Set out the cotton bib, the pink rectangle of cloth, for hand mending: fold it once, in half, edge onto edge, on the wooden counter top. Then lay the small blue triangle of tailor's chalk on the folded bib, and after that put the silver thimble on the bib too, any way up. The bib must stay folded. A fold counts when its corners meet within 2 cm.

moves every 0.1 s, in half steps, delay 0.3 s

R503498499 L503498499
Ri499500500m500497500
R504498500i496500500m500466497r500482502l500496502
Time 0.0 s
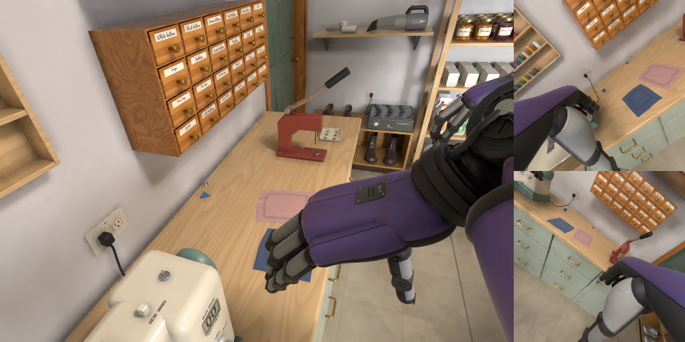C533 R659620451500600500406500535168t526481716i537682718m507683719r478684713l451681680e810512420 L528607330500600500594500465168t526519716i537318718m507317719r478316713l451319680e553567200

Ri493500499m501423474r501428488l503461511
Ri492500499m503408433r503398448l510407492
Ri494501499m503437427r504418408l513397443
Rm503476451r503466423l508439421
Ri499500500m501495482r501495462l502486441
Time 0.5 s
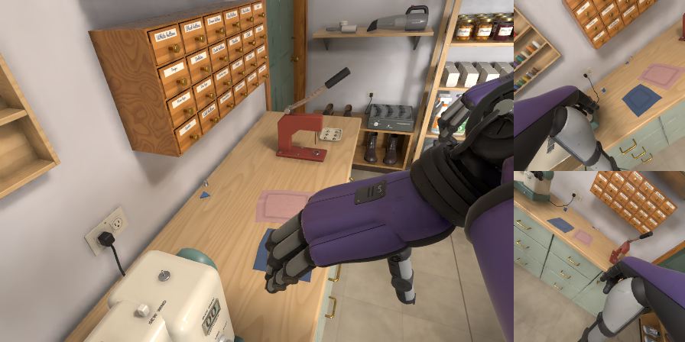C533 R659620451500600500406500535133t526481716i530682718m508600686r479604694l455628690e810512420 L528607330500600500594500465168t526519716i537318718m507317719r478316713l451319680e553567200

Rm501499490l500501479
Rm500500492r501500497l502500496
Rl501500497
hold
Rt500501500i500496501l500502496
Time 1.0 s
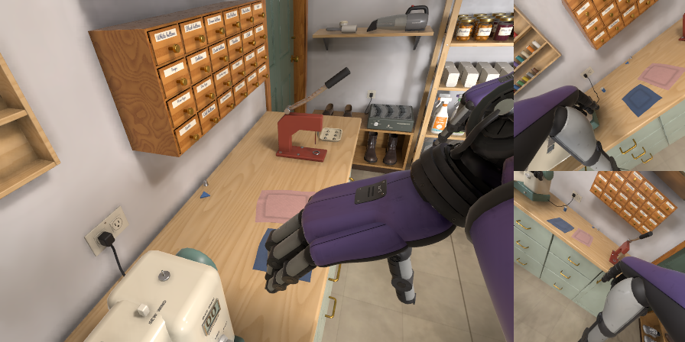C533 R659620451500600500406500535122t526481716i527683717m511576632r483570617l463566609e810512420 L528607330500600500594500465168t526519716i537318718m507317719r478316713l451319680e553567200

R492500499500498504500t500509501i500484502
R472504499502498510500t500513502i500482502
R452510499505496515500t500515501i500486501 L503498499
R440512499507496518500t500512500i500488500
R430514496508494523500t500510500i500489500
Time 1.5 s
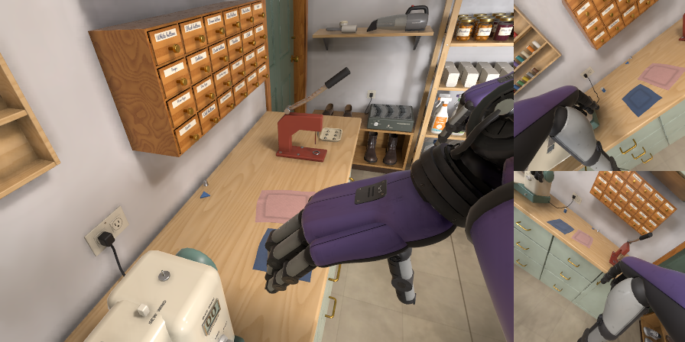C533 R655620451497600500406497534105t527490717i527667719m511576630r483570616l463568604e809513422 L528607330500600500594500465168t526519716i537318718m507317719r478316713l451319680e553567200

R421516497508494527500t500511500i500489500
R416518497508494532500t500512500i500489500
R416520499508494532500t500511500i500489500
R416518499508494532500t500510500i500489500
R410518497510494533500t500510500i500488500
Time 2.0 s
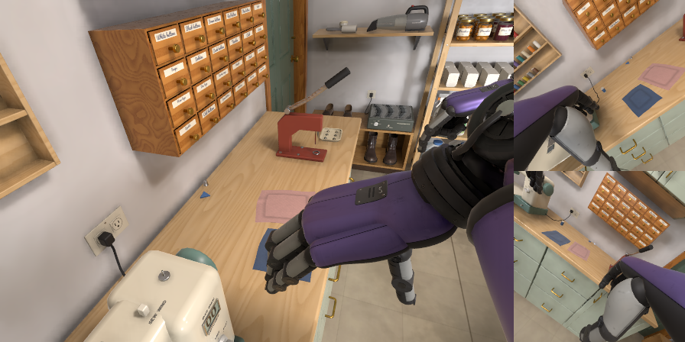C533 R631626451475597506407474528073t527512718i527646720m511576630r483570616l463568604e801522434 L528607330500600500594500465168t526519716i537318718m507317719r478316713l451319680e553567200

R408520496510494533500t500510500i500488496
R410520497509494530500t500510500i500488488
R413520496508494527500t500510500i502488481
R409520494507494525500t500510494i502490484
R406520491506494518500t500510487i501497491
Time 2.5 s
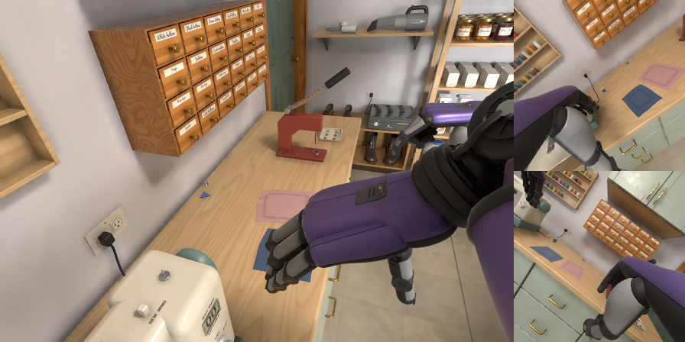C533 R608630452453588509415452520049t527526718i527627714m511576630r483570616l463568604e793557452 L528607330500600500594500465168t526519716i537318718m507317719r478316713l451319680e553567200

R406516491504496506500t501510483i500498498
R411514489502500494500t501507486
R415510486499500487500t501504492
R414508483497500481500t501502496e359584525
R412506482498500480500t501502498
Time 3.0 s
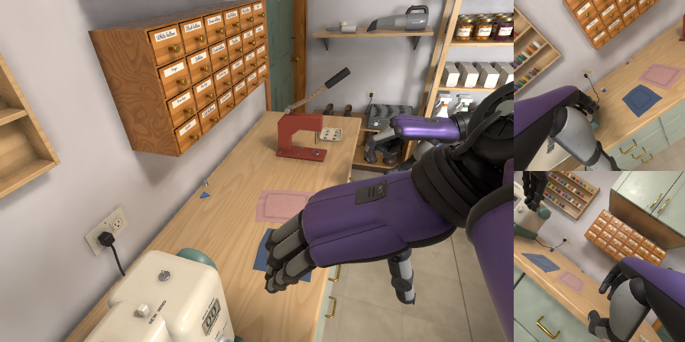C533 R582636450446584509418445515027t528544700i529618698m511576630r483570616l463568604e771580463 L528607330500600500594500465168t526519716i537318718m507317719r478316713l451319680e553567200

R409506479499498478500t500502501i500499499
R409510479499498478500t500502502i501495498m500500498r500500498l500500498
R406510480499500478500t500502499i500499500m500500501r499500500l501500500
R406512480499500478500t500503498i500497499m500500499r500500499l501500499
R406512480499500478500t500501498i499502500m500501502r500500501l500500501e329514469
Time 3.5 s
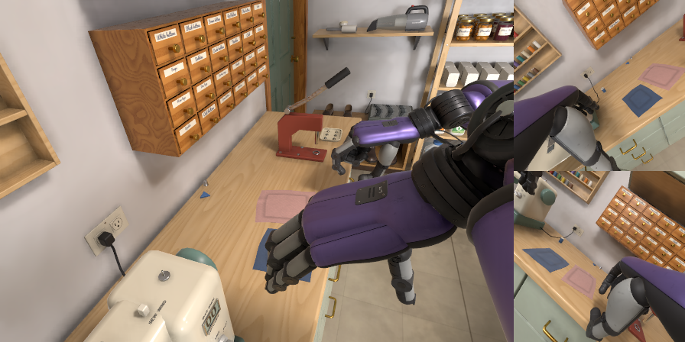C533 R559640445468594504407467514024t528546698i529616697m511576629r483570615l463569604e735595466 L528607330500600500594500465168t526519716i537318718m507317719r478316713l451319680e553567200

R408514481499500478500l500500501
R416518482501500481500
R435530484503500488500
R461538490502502494500
R486538498
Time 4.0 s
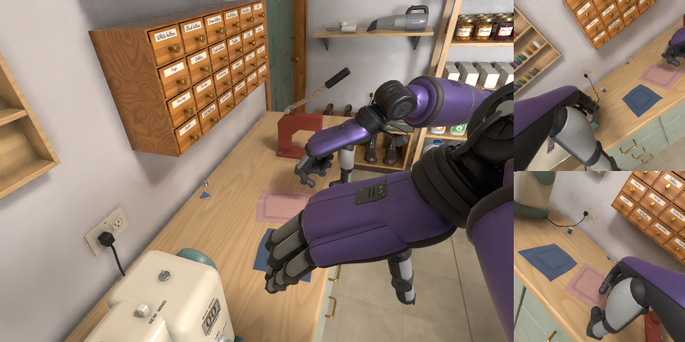C533 R536646440494600499401494513023t529548696i529617697m511576630r483570615l463568604e694597458 L528607330500600500594500465168t526519716i537318718m507317719r478316713l451319680e553567200

R498528499504502506500
R504514500
hold
hold
hold
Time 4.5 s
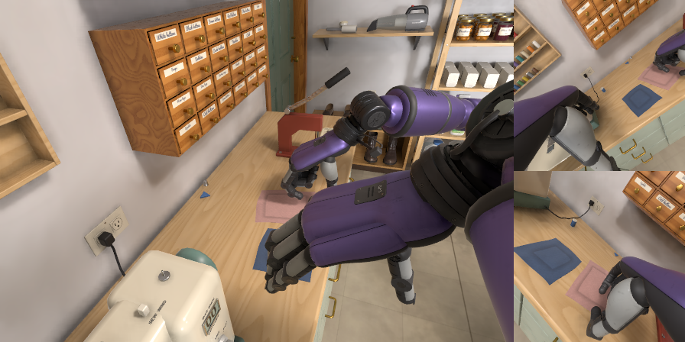C533 R530655439498600500401498513023t529548696i529617697m511576630r483570616l463568604e687600455 L528607330500600500594500465168t526519716i537318718m507317719r478316713l451319680e553567200

hold
hold
R503496497
hold
hold
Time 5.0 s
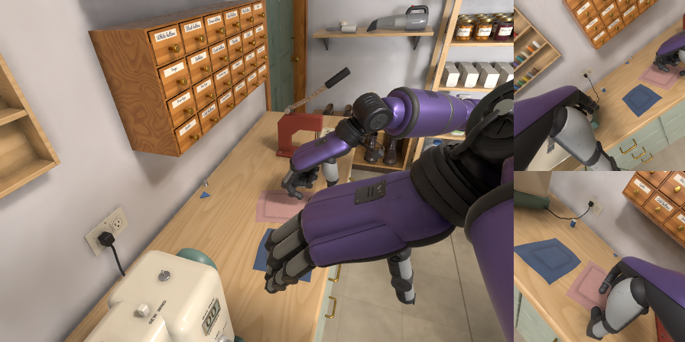C533 R530655439497600500401497513023t529548696i529617697m511576630r483570616l463568604e688600455 L528607330500600500594500465168t526519716i537318718m507317719r478316713l451319680e553567200

hold
R501512498
R500528496
R500536494500498500500
R502532496
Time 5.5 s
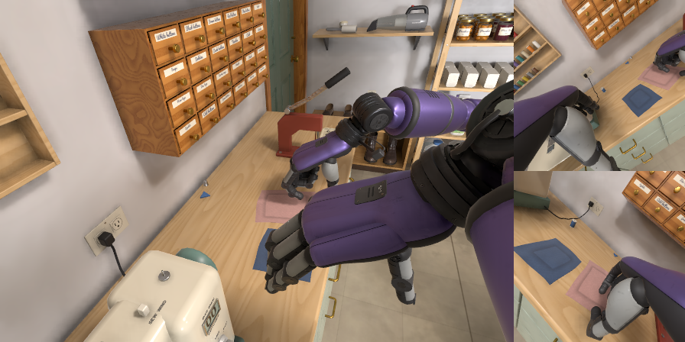C533 R530656438497600500401497513023t529548696i529617697m511576630r483570616l463568604e688600455 L528607330500600500594500465168t526519716i537318718m507317719r478316713l451319680e553567200

R501522498
R503514499e479508489
R503512499i500500501
hold
Rt500501500i500497500m500500498r500500499l501500499
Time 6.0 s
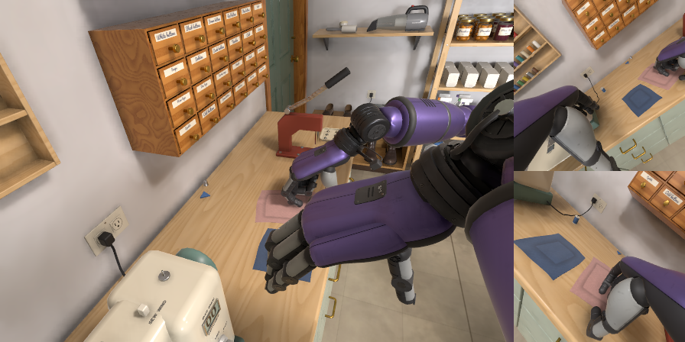C533 R530662438497600500401497512023t528548695i529617697m511576630r483570616l463568604e688603455 L528607330500600500594500465168t526519716i537318718m507317719r478316713l451319680e553567200

Rt501506499i501493498m500499494r500500495l501501495
Rt501510498i502489497
R503506499t501510498i501490497m500500494r500500495l501501496
R503502499t501508499i501494499m500500494r500500495l501501496
R503498499t501511498i501490497m500500495r500501495l501501496
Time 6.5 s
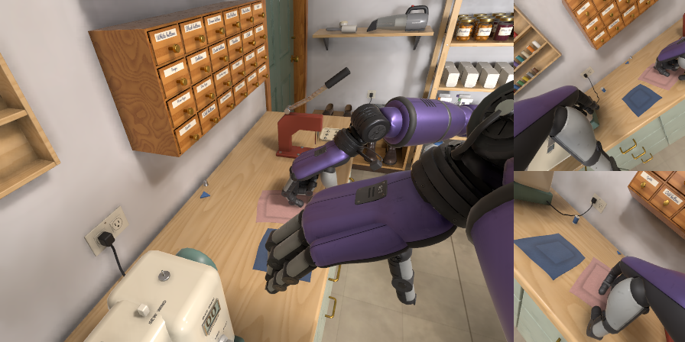C533 R530663438497600500401497512012t529554693i531608695m511575624r483570611l463569600e688603455 L528607330500600500594500465168t526519716i537318718m507317719r478316713l451319680e553567200

Rt502514497i502487496m500500495r500501495l500501496
Rt501514497i502487496m500500495r499501495l500501496
Rt501511498i502490498m500500495r499501495l500501496
Rt501510498i502490498m500501496r499501496l500501496
Rt501512496i502488496m500502497r500502497l500501497
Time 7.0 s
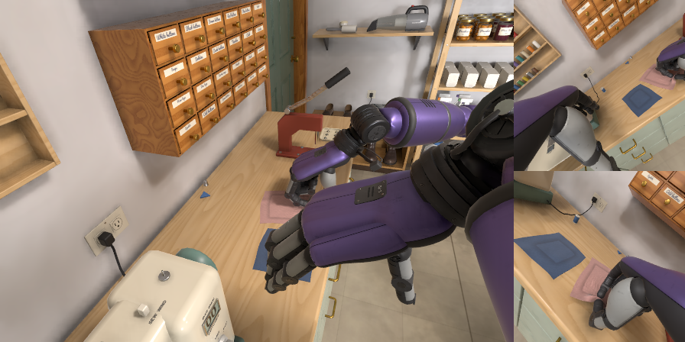C533 R530663438497600500401497512000t531569691i532595691m511576616r483571604l463571594e688603455 L528607330500600500594500465168t526519716i537318718m507317719r478316713l451319680e553567200

R501496498t501513495i502486495m500502498r500502498l500501498
R501488498t501514494i502485494m500502498r499503498
R501478498t501515494
R498464499t501516494i502485494r499503499
R496456500i503484493
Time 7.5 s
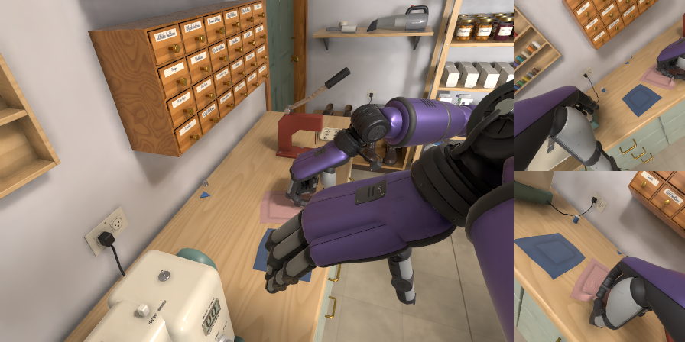C533 R530662438497600500401497512000t531569693i532595695m511578610r482574598l461573589e688602455 L528607330500600500594500465168t526519716i537318718m507317719r478316713l451319680e553567200

R489448500t502517493r500501499
R483448499t502518492i503483492
R471448501
R464454504
R457466504e432486465
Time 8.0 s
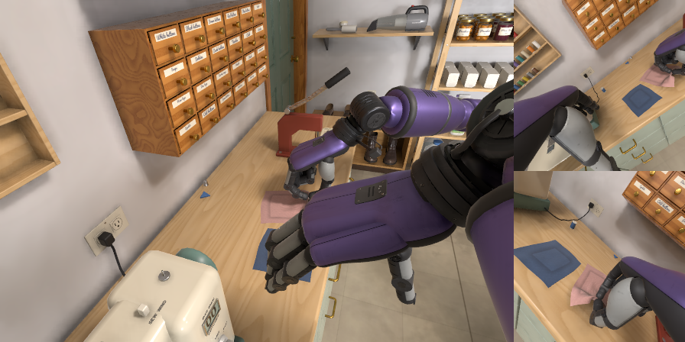C533 R527651438497600500401497512000t530569694i532594696m511579610r482575598l461573589e684598454 L528607330500600500594500465168t526519716i537318718m507317719r478316713l451319680e553567200

R456478506e435490464
R464488504e442494467
R471494501
R487496501
R497496501
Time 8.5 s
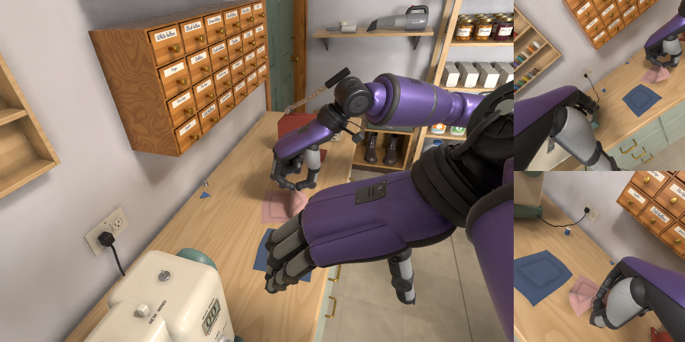C533 R516643440499600499401499512000t530569694i532594696m511579610r482575598l461573589e672593448 L528607330500600500594500465168t526519716i537318718m507317719r478316713l451319680e553567200

hold
hold
hold
hold
hold
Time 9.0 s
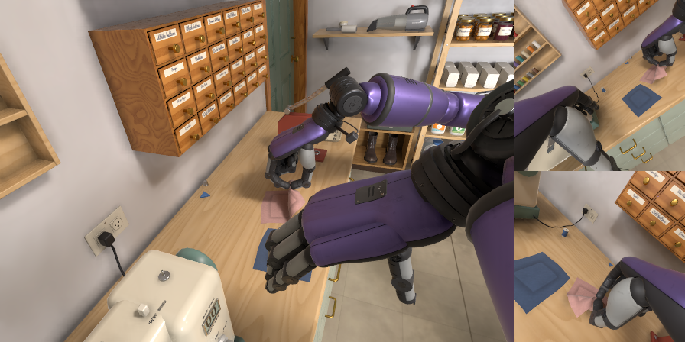C533 R514643440497600500401497512000t530569694i532594696m511579610r482575598l461573589e671593448 L528607330500600500594500465168t526519716i537318718m507317719r478316713l451319680e553567200

hold
hold
hold
hold
R501498498
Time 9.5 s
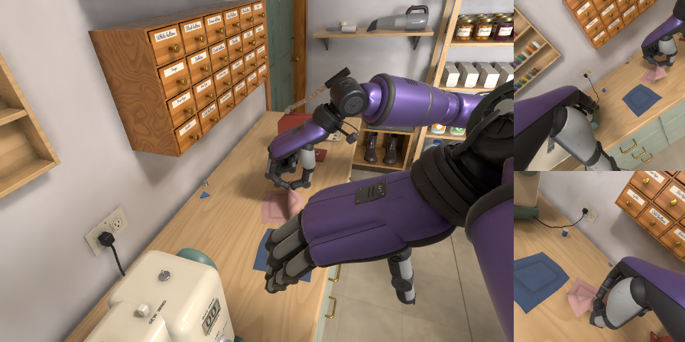C533 R514643440497600500401497512000t530569694i532594696m511579610r482575598l461573589e671593448 L528607330500600500594500465168t526519716i537318718m507317719r478316713l451319680e553567200

R492504499
R482510501
R473516502
R469518502
R464522502
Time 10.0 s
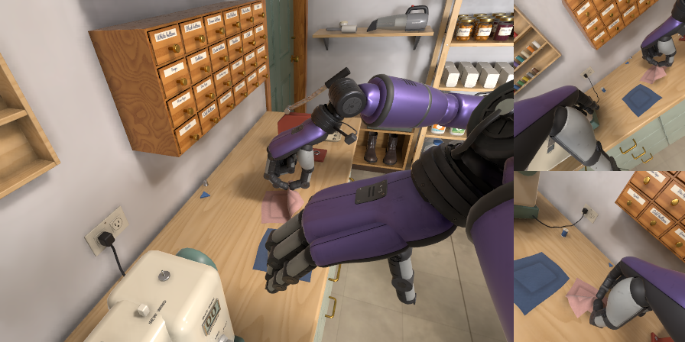C533 R511645441497600500401497512000t530569694i532594696m511579610r482575598l461573589e669594446 L528607330500600500594500465168t526519716i537318718m507317719r478316713l451319680e553567200

R462526503
R464530502
R470532500
R476530501
R482526501
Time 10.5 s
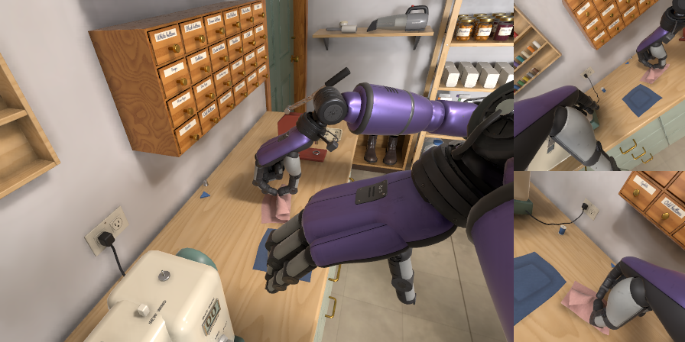C533 R502652442499600499401499512000t530569694i532594696m511579610r482575598l461573589e659595439 L528607330500600500594500465168t526519716i537318718m507317719r478316713l451319680e553567200

R487522499
R492518499
R498510499
hold
hold
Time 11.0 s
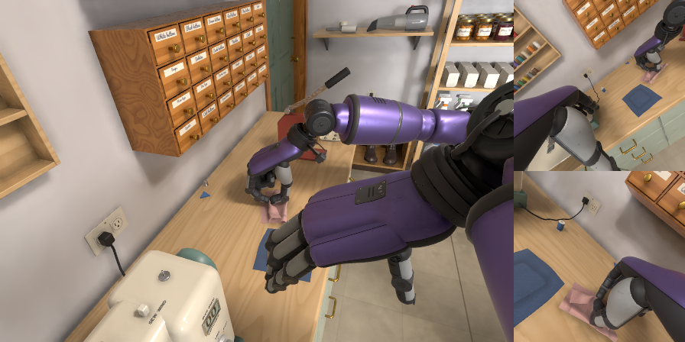C533 R496659442498600500401498512000t530569694i532594696m511579610r482575598l461573589e654598434 L528607330500600500594500465168t526519716i537318718m507317719r478316713l451319680e553567200

hold
hold
hold
R510486498
R517474496
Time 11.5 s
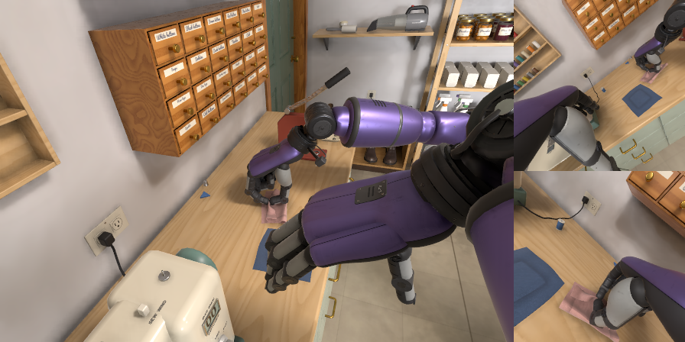C533 R496660442497600500401497512000t530569694i532594696m511579610r482575598l461573589e655598435 L528607330500600500594500465168t526519716i537318718m507317719r478316713l451319680e553567200

R523464497e492486494
R528462496
R535460495
R542462494
R545468495
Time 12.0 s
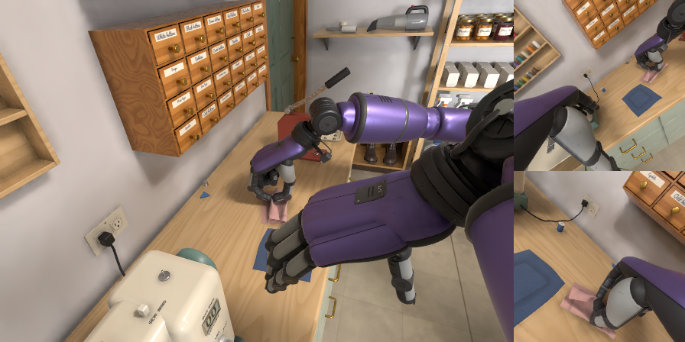C533 R500654442496600501401495513000t530569694i532594696m511579610r482575598l461573589e660596439 L528607330500600500594500465168t526519716i537318718m507317719r478316713l451319680e553567200

R548474494
R544484494
R538490497
R534496497
R527496498
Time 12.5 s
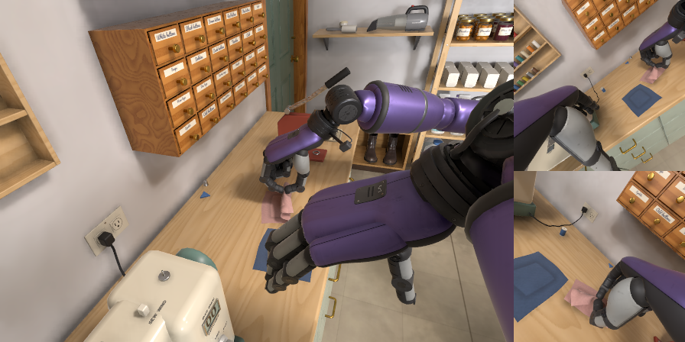C533 R511646440494600502401494513000t530569694i532594696m511579609r482575598l461573589e670595447 L528607330500600500594500465168t526519716i537318718m507317719r478316713l451319680e553567200

R514496497
hold
hold
hold
hold
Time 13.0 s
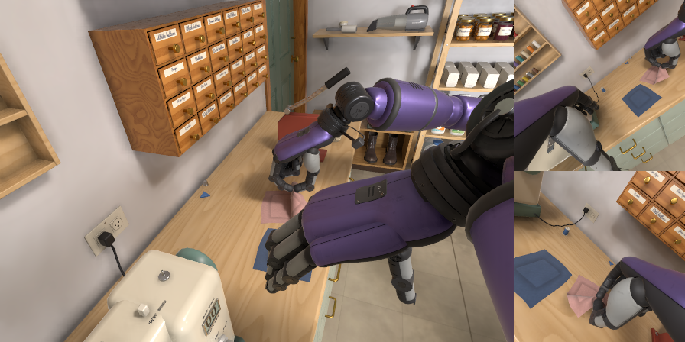C533 R516646440496600501401496512000t530569694i532594696m511579610r482575598l461573589e674596449 L528607330500600500594500465168t526519716i537318718m507317719r478316713l451319680e553567200

hold
hold
R503498499
hold
hold
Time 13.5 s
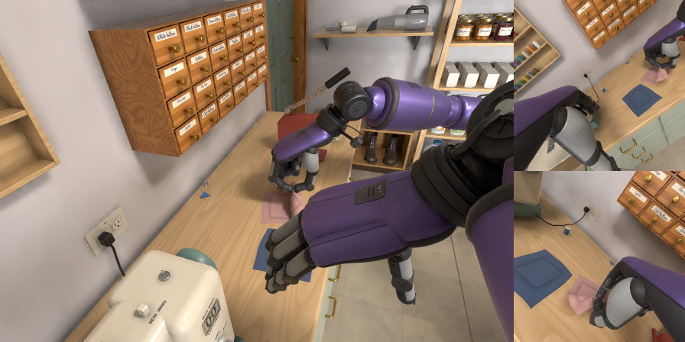C533 R516646440497600500401497512000t530569694i532594696m511579610r482575598l461573589e674596449 L528607330500600500594500465168t526519716i537318718m507317719r478316713l451319680e553567200

hold
hold
hold
hold
hold
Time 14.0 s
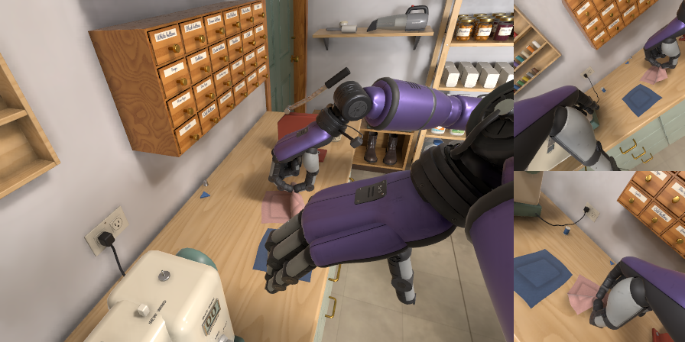C533 R516646440497600500401497512000t530569694i532594696m511579610r482575598l461573589e674596449 L528607330500600500594500465168t526519716i537318718m507317719r478316713l451319680e553567200

hold
hold
R491506501
R480514502e455502472
R471522503
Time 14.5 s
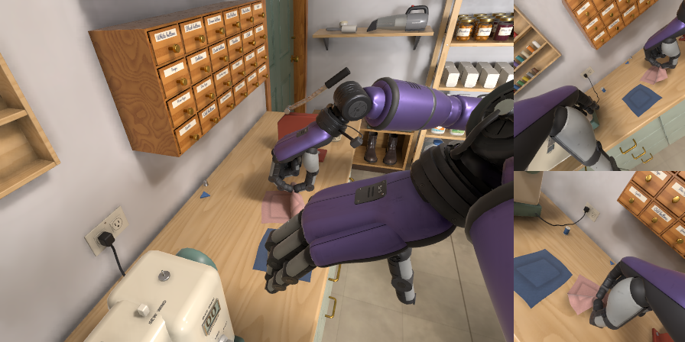C533 R516646440497600500401497512000t530569694i532594696m511579610r482575598l461573589e674596449 L528607330500600500594500465168t526519716i537318718m507317719r478316713l451319680e553567200

R464524502
R462528503
R460532503
R466534503
R474534500
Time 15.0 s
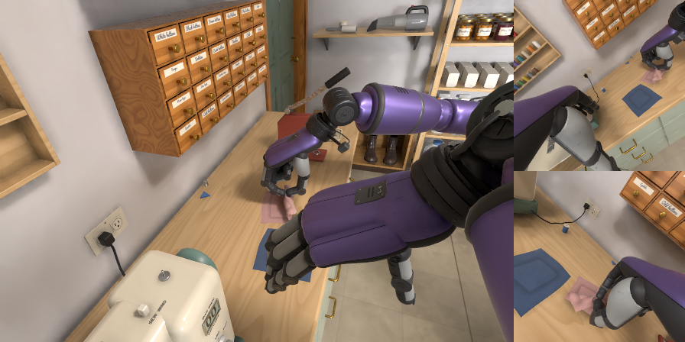C533 R508652441498600499401498512000t530569694i532594696m511579609r482575598l461573589e665596443 L528607330500600500594500465168t526519716i537318718m507317719r478316713l451319680e553567200

R483526499
R489518500
R496508500
hold
hold
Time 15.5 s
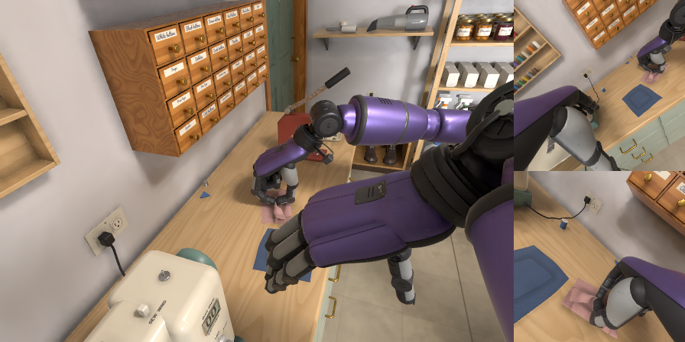C533 R501660441498600500401498512000t530569694i532594696m511579609r482575598l461573589e659599438 L528607330500600500594500465168t526519716i537318718m507317719r478316713l451319680e553567200

hold
hold
hold
hold
hold
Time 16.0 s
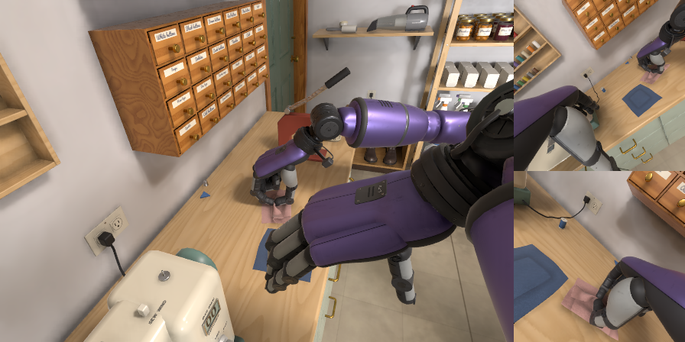C533 R500661442497600500401497512000t530569694i532594696m511579609r482575598l461573589e660599438 L528607330500600500594500465168t526519716i537318718m507317719r478316713l451319680e553567200

R498498499t502517493i503485493m500500501r499500500
R494498500t500504497i501497497m500501505r500497504l501499503
R487498499t499486502i498515501m500495511r500496511l502496510
R482496501t498477504i497519502m500498516l501497509
R477496503t499479504i497521503r500499507
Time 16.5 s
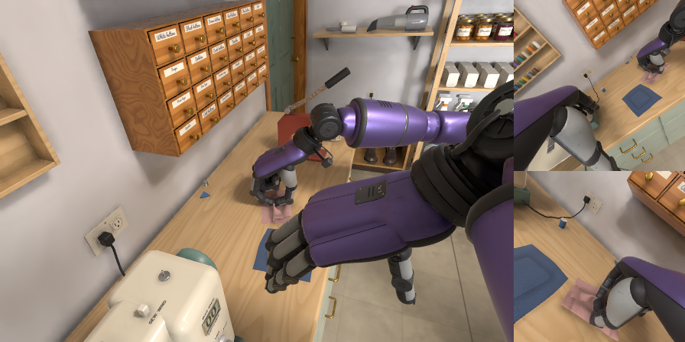C533 R499661442497600500401497512000t530569695i532594696m511579611r482574599l461573590e659599438 L528607330500600500594500465168t526519716i537318718m507317719r478316713l451319680e553567200

R473496502m500501508r500500504l500500503
R473498502t500496499i499504500r500500504l501500503
R474498500t500499498m499500503r500500504l501500503
R480496500t500500497r500500504l501500503
R489496500t500501498r500499503l501499502
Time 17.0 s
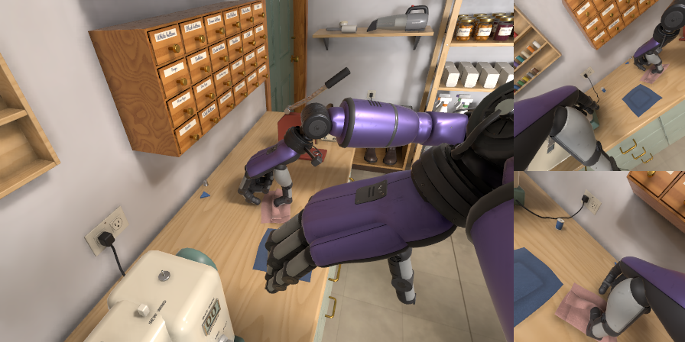C533 R492661443498600499401498512025t529546698i529618698m511576629r482571612l462569601e650597430 L528607330500600500594500465168t526519716i537318718m507317719r478316713l451319680e553567200

R496494498t500501500l501499502
hold
hold
hold
hold
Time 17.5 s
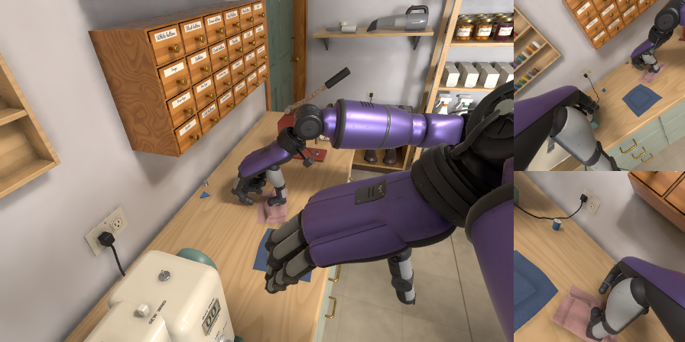C533 R489661443497600500401497512025t529546695i529618698m510576630r483570616l463568604e647596427 L528607330500600500594500465168t526519716i537318718m507317719r478316713l451319680e553567200

hold
R503496497
hold
hold
hold
hold
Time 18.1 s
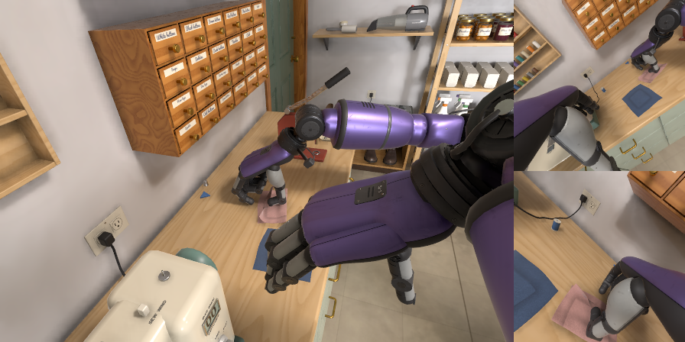C533 R489661443497600500401497512024t529546696i529618698m510576630r483570616l463568604e647597428 L528607330500600500594500465168t526519716i537318718m507317719r478316713l451319680e553567200

hold
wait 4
R503492499
R500486500
R496478498
R494474498
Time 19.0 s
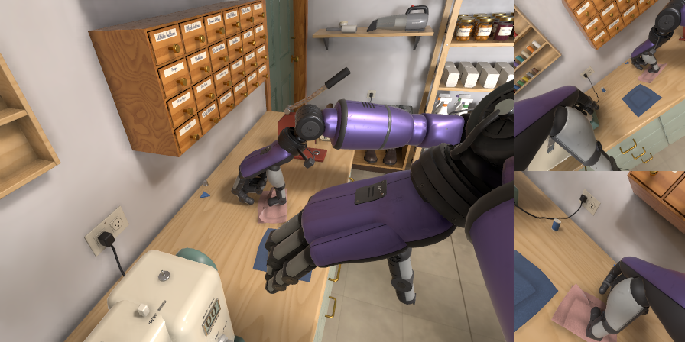C533 R489661443497600500401497512024t529546696i529618698m510576630r483570616l463568604e647596427 L528607330500600500594500465168t526519716i537318718m507317719r478316713l451319680e553567200

R494470498
R496464498
R496456498
R494450500
R496448498
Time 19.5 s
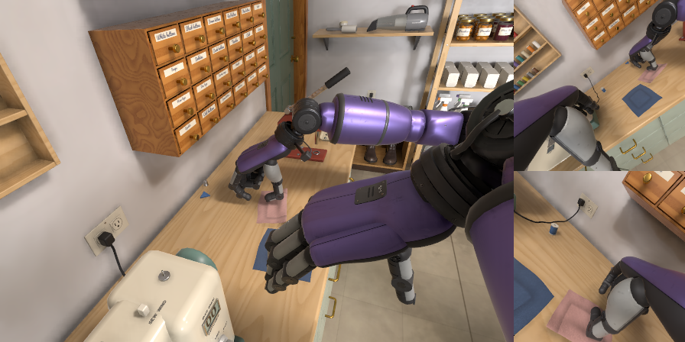C533 R486655443497600500401497512024t529546696i529618698m510576630r483570616l463568604e644592425 L528607330500600500594500465168t526519716i537318718m507317719r478316713l451319680e553567200

R499452497e454456450
R499460497e457464452
R503468499
R505484498
R505494498
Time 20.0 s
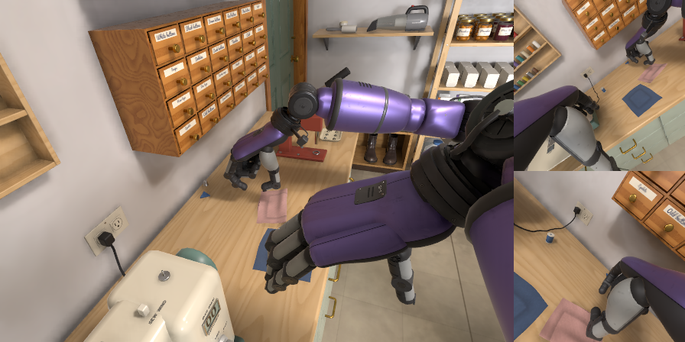C533 R484642444497600500401497512024t529546696i529618698m510576630r483570616l463568604e641584422 L528607330500600500594500465168t526519716i537318718m507317719r478316713l451319680e553567200

R505498498
hold
hold
hold
R505494498
hold
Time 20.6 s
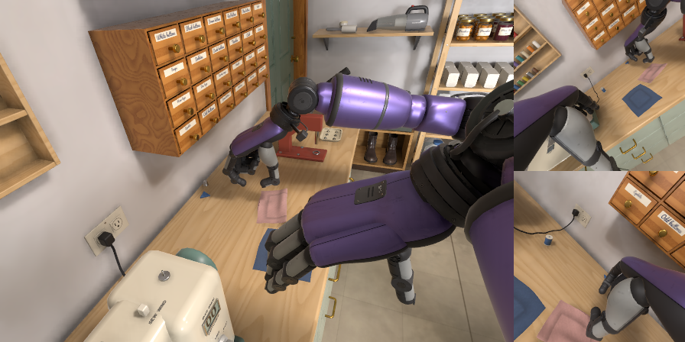C533 R484641444497600500401497512024t529546696i529618698m510576630r483570616l463568604e641584422 L528607330500600500594500465168t526519716i537318718m507317719r478316713l451319680e553567200

Re462498456 L503496499e501514509
Re463502458 Le500518511
Re463504458 Le500520511
Re463502458 Le500518511
Re461502458 Le500518511
Re462504460 L505496498e499520513
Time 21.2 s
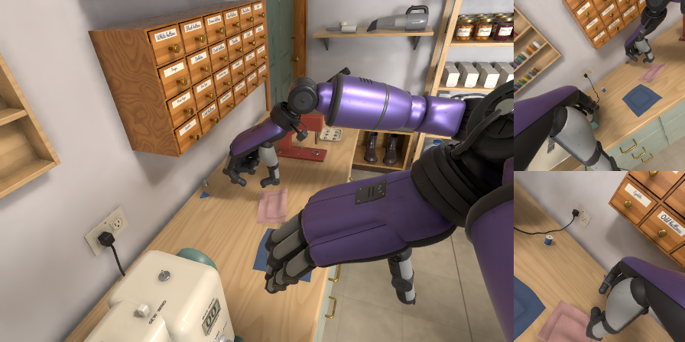C533 R484641444497600501401497512024t529546696i529618698m510576630r483570616l463568604e641585423 L528607330500600500594500465168t526519716i537318718m507317719r478316713l451319680e553569201

Re462506460 Le499522513
Re462508460 Le499524513
Re462508460 Le498524514
R506492496e462508462 L504496500e498524514
Re462510462 Le498524514
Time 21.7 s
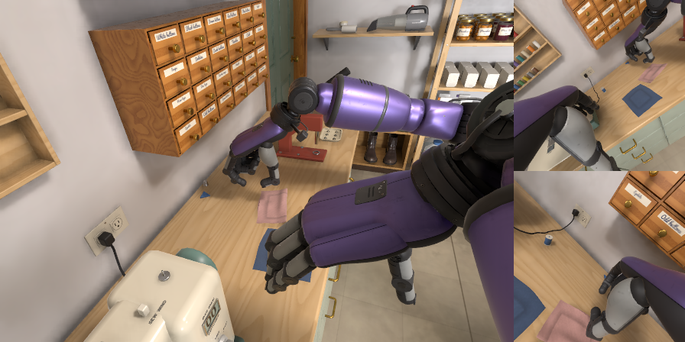C533 R484641444497600501401497512024t529546696i529618698m510576630r483570616l463568604e640589424 L528606330500600500594500465168t526519716i537318718m507317719r478316713l451319680e552571202

Re462510462 Le498526514
Re462510462 Le497526512
Re462510462 Le497526512
Re462510462 Le496526514
R503496499e464508463 Le498526514
